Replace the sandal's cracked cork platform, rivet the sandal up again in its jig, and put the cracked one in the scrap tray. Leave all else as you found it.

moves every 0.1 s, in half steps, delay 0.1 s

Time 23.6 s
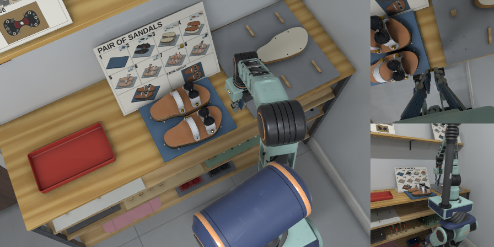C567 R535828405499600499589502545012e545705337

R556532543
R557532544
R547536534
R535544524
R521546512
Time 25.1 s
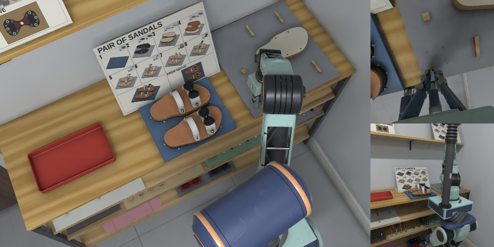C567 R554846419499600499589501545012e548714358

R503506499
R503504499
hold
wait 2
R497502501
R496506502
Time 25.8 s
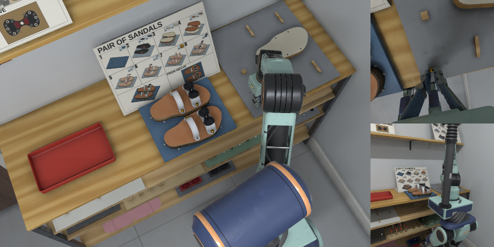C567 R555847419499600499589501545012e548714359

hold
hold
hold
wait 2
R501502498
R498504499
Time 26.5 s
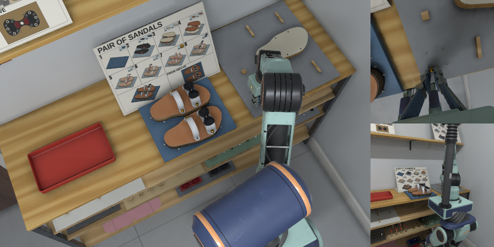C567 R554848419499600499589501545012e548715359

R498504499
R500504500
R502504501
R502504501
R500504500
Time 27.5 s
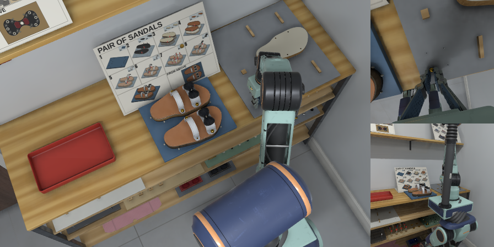C567 R554850419499600499589501545012e548715360

R500500500500500500514
hold
hold
hold
hold
hold
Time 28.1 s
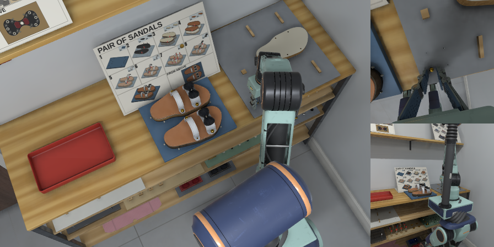C567 R554850419499600499589501545026e548715360

hold
R499486502
R497470501
R493454493
R488448482
R481446475
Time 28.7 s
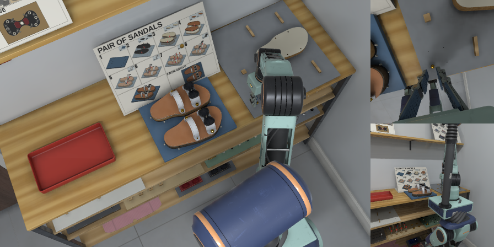C567 R553842418499600499589501545026e548713356

R477448470
R470456465500498500500
R464468461
R459480457
R456490458
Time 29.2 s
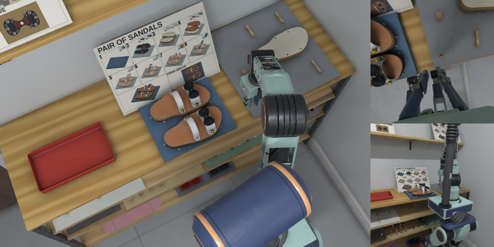C567 R545831408499600500589501545026e547706341

R457494456
R456492455
R456490455
R450490456
R444494462
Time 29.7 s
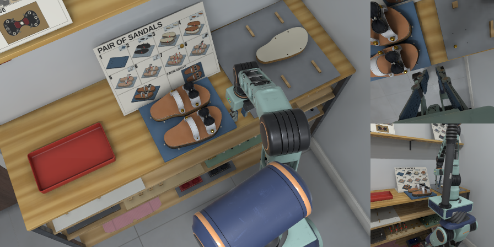C567 R532828396499600500589501545026e546704330

R442500468
R440502471
R441506469
R446518473
R455532481
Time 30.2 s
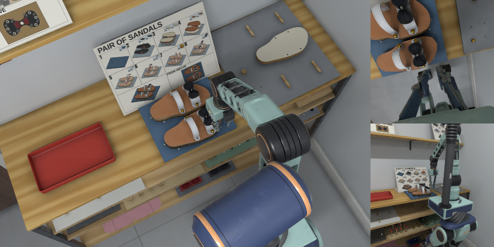C567 R516829387499600500589500545026e544703325

R474536492
R489532498
R497518501
hold
hold
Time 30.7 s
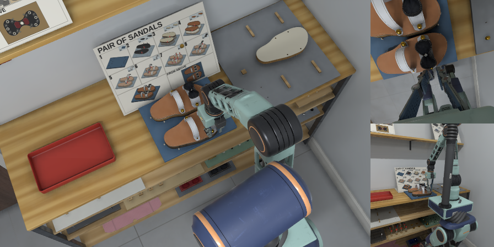C567 R511836386499600499589501545026e541704331

hold
hold
R500504500500500500494
R499508502
R498510503
R497510505
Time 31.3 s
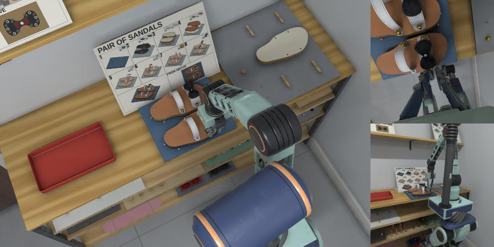C567 R511837386499600500589501545020e541704332

R498510503
R499510502
R502508501
R502508501
R501508498
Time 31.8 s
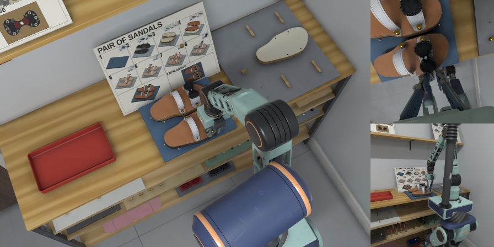C567 R511839387499600500589501545020e539705335

hold
hold
R500500500
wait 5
R500500500500500500486
R497502501
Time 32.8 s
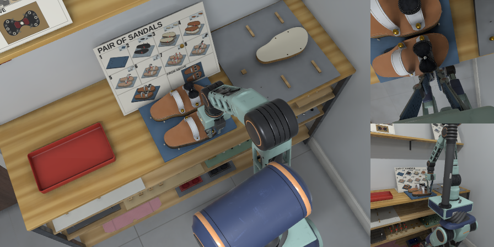C567 R511840387499600500589501545020e539705335

hold
hold
hold
hold
hold
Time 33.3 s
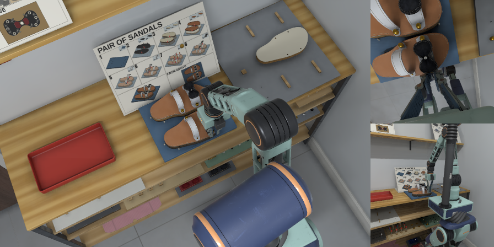C567 R511840387499600499589501545012e539705335

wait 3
R499502502501500498500
R497502501503500495500
R497502501505500493500
R498504499505500493500
R498504499505500493500
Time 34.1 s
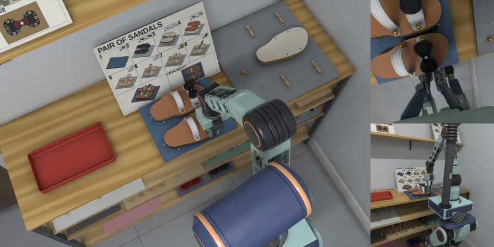C567 R511840386503600502589497545012e538705335

R497502501503500492500
R497504501503500492500
R497504501503500492500
R498504499505500493500
hold
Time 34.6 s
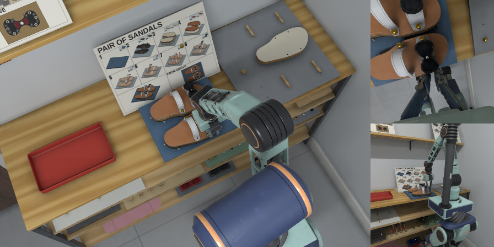C567 R510840386509600504589490545012e537705335

hold
hold
R499504502501500496500
R497504501503500492500
R498504499504500491500
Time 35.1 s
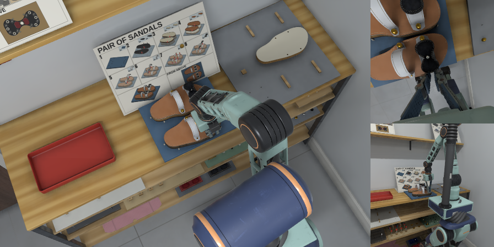C567 R510840386510599505589488545012e536706335

R498504499504500491500
hold
hold
hold
R502502501497498508500
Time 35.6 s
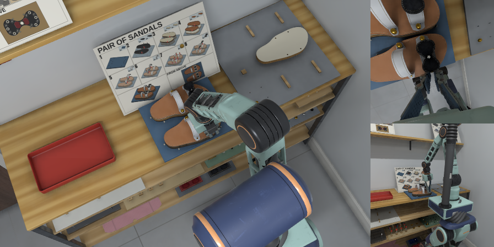C567 R510840386515599508588483544012e534706335

R502500504493498514500
R503496502492500516500
R503494502492500516500
R502490501494500513500
R502488501496500509500
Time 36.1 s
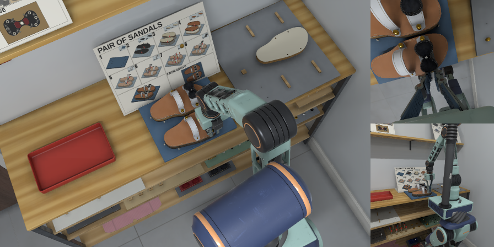C567 R511839387502600501589498545012e538705334

R500488500
R498488499
R498492499498500499500
R500498500
hold
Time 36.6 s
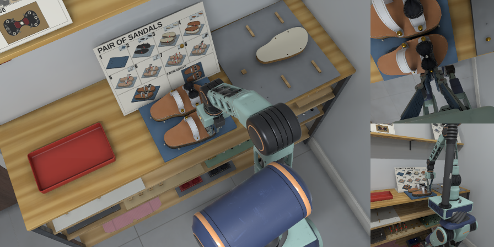C567 R511836387499600499589501545012e540704332

hold
R510494507
R524488514502500501500
R541490521
R554494527
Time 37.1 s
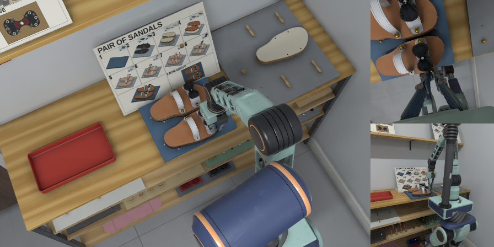C567 R514835389499600500589501545012e541704332

R557496529
R557494529
R553496532
R551498535
R549504538
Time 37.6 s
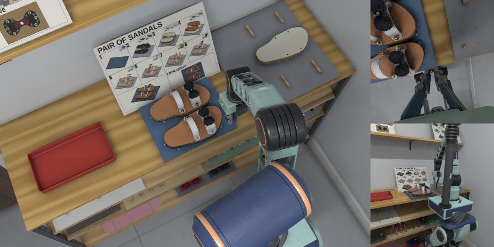C567 R530834397498600500589502545012e544704333

R549510538
R547512542
R547512544
R547510542
R548508540
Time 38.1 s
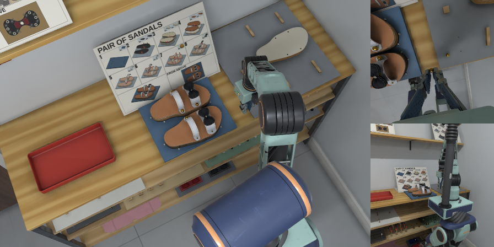C567 R543836408499600499589501545012e545707343

R550508541
R550510541
R550516541
R547522537
R547524537
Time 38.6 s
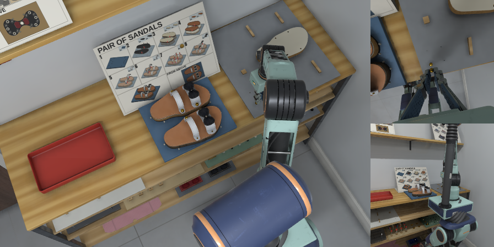C567 R556840419499600499589501545012e549711353

R542524534
R529528522
R515528510
R505518503
hold
